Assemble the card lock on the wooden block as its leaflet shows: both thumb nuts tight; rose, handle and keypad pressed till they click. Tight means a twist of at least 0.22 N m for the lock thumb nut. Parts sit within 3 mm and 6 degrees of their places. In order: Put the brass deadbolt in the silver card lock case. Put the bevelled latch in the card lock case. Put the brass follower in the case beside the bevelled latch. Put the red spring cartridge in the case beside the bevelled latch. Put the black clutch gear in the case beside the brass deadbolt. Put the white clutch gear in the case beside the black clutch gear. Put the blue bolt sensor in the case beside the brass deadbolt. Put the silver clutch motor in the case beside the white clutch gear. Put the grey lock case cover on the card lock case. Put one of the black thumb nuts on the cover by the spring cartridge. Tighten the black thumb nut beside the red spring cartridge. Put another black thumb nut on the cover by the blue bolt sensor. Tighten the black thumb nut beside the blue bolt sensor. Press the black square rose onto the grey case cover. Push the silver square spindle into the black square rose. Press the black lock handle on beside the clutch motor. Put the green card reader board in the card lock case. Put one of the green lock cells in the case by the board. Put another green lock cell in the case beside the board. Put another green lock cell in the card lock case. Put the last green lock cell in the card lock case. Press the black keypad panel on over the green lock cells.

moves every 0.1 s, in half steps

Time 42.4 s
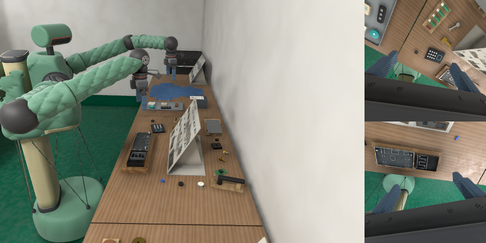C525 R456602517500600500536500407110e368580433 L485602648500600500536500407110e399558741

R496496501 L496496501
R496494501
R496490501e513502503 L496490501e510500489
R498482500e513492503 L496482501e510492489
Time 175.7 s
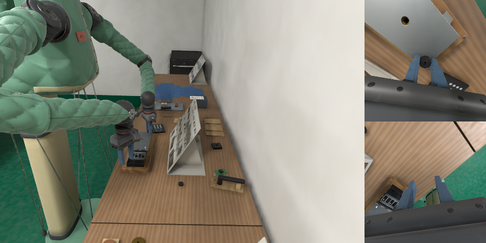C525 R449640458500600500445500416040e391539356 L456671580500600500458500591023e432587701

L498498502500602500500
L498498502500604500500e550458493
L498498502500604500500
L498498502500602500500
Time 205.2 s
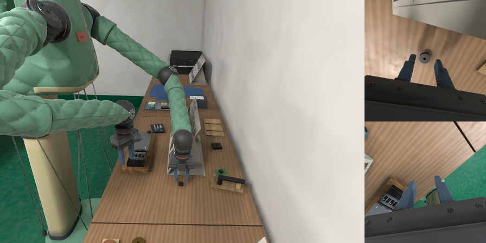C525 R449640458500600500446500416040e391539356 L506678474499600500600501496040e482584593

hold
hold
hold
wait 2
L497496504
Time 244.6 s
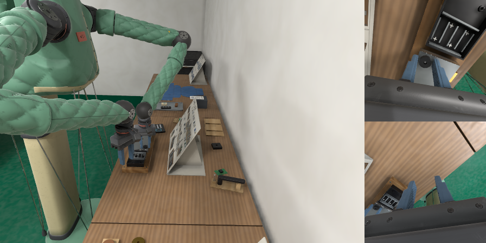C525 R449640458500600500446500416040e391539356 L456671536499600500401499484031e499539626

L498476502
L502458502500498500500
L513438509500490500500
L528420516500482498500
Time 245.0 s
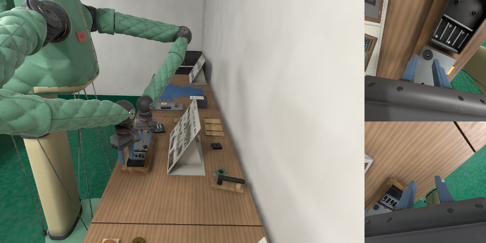C525 R449640457500600500446500416040e391539356 L458661537500600500402500479031e500533628

L543408521500476500500
L556400525500470500500
L566400527500468500500
L570404528500468500500
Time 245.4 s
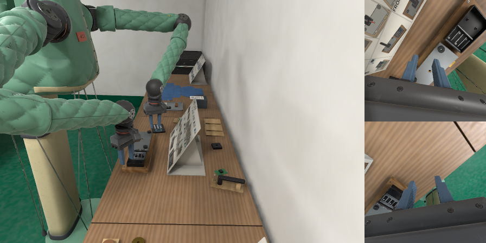C525 R449640458500600500446500416040e391539356 L469642541500600500408500460031e499516642

L574410529500470500500
L580412528500468500540
L587418525500468500540
L591426526500470500535
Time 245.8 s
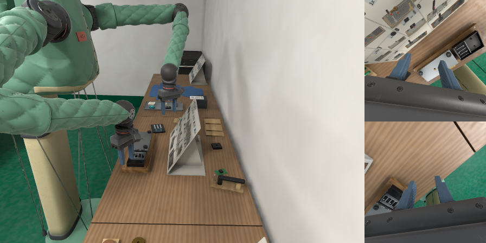C525 R449640457500600500446500416040e391539356 L490621547500600499422500437069e494503655

L599434525500468500500e484460528
L603446524500468500500
L610456521500470500500
L610470519500470500500
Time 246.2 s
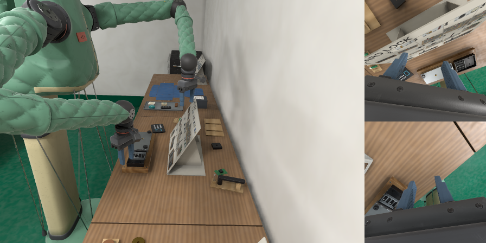C525 R449640457500600500446500416040e391539356 L514611552499600499439499420072e491496661

L615482518500468498500e506506489
L617496518500468498500e513514474
L617512517500468500500e516528470
L611530517500468500500
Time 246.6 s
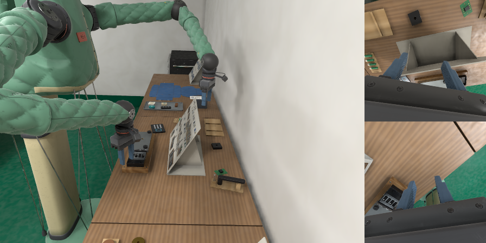C525 R449640457500600500446500416040e391539356 L540612555499600499461499408072e492498659

L603550516500468498500
L593568516500468498500
L568588515500470498500
L550606516500468498500e518582450
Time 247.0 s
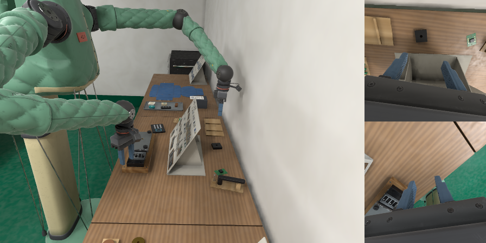C525 R449640457500600500446500416040e391539356 L559628558499600500484500401072e496510651

L528614514500468498500e513578452
L512620512500468498500
L498620512500470498500
L490620510500474498500
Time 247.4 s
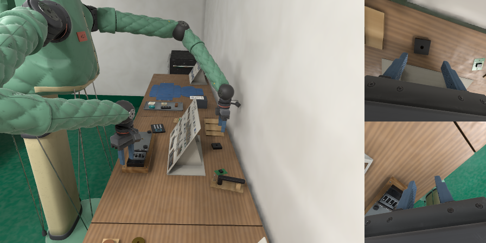C525 R449640458500600500446500416040e391538356 L562654560499600500508500400072e497526645

L486614509500484498500
L484604509
L485580505e496562467
L487556506
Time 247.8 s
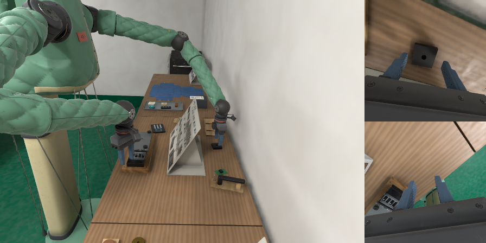C525 R449640458500600500446500416040e391539356 L560675561499600500513500401072e496541640

L493524503
hold
hold
hold
hold
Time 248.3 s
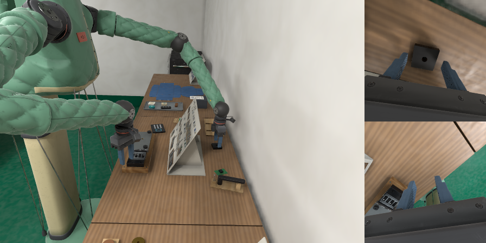C525 R449640458500600500446500416040e391539356 L559677562500600500512500401072e496543639

hold
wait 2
L496506501
L493516503
L493518503
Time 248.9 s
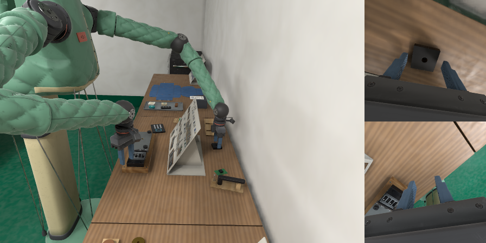C525 R449640457500600500446500416040e391539356 L559679562499600500512500401072e496544638

L498514502498500498500
L498510502
hold
L498498502
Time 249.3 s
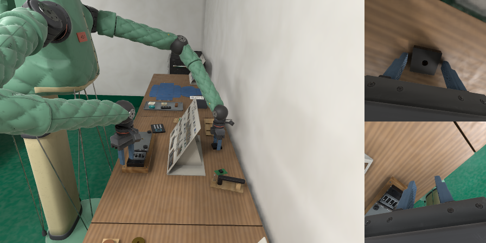C525 R449640458500600500446500416040e391539356 L559682562500600499512499401072e495546638

L498498502500500500460
L498498502500500500460
L498496502500500500460
L498496502500500500490
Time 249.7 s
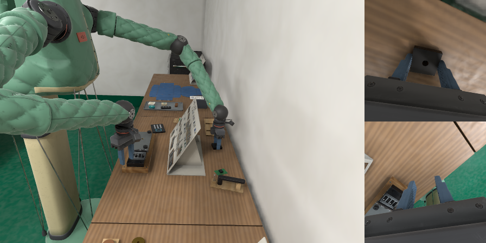C525 R449640457500600500446500416040e391539356 L559682562500600500512500401053e495546638

L498496502500500500490
L498496502500500500490
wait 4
L498484502
L500466502
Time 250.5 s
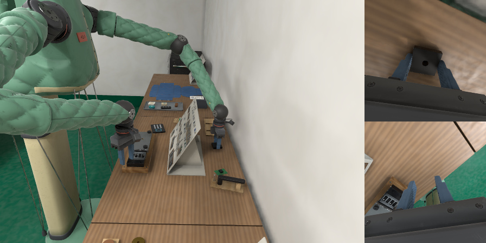C525 R449640457500600500446500416040e391539356 L559680561500600500512500401053e495546638

L503438505
L505416505500502500500
L509392506e508440514
L509378506500502500500e507432516
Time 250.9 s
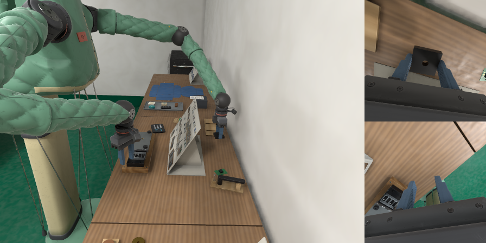C525 R449640458500600500446500416040e391539356 L561661562501600500511500401053e496534644

L505374505500502500500e502432521
L499374506500502502500e500436520
L491374504500504502500e499434518
L481376504
